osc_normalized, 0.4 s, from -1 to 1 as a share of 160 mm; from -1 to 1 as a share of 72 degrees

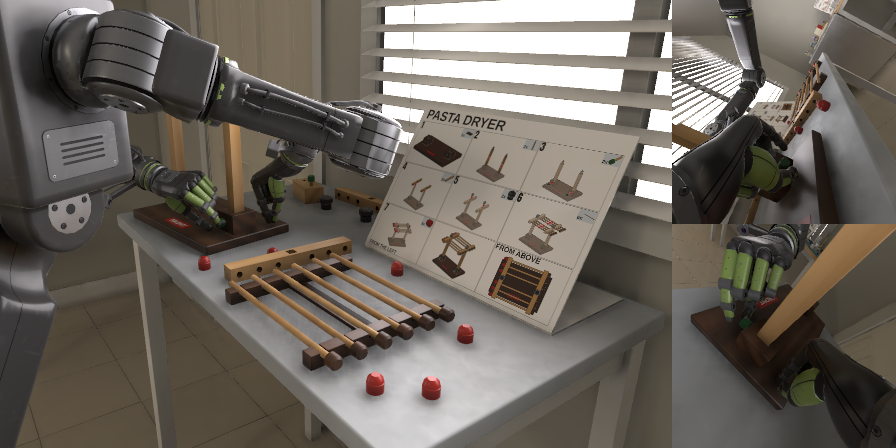R 476 -115 34, 0 0 -100, 12 99 0, 0, tips 11 42 123, 17 48 125, 6 45 63, -10 43 56, -22 42 51. L 364 -48 46, 28 -60 -74, 35 79 -50, 15, tips 15 -26 125, 15 -69 125, 6 -43 74, -10 -40 66, -21 -39 60. Base. Camera -458 -723 401, 85 41 -33, 44 -90 0

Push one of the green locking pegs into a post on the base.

[0.000, 0.000, 0.000, 0.000, 0.000, 0.000, 0.99, 0.000, 0.000, 0.000, 0.000, 0.000, 0.000, 0.000, 0.000, 0.000, 0.000, 0.000, 0.000, 0.000, 0.000, 0.000, 0.003, -0.008, -0.003, 0.000, 0.000, 0.000, 0.92, 0.001, -0.035, 0.001, 0.003, 0.028, 0.001, 0.000, 0.000, 0.000, 0.000, 0.000, 0.000, 0.000, 0.000, 0.000, 0.000, 0.000, 0.000]
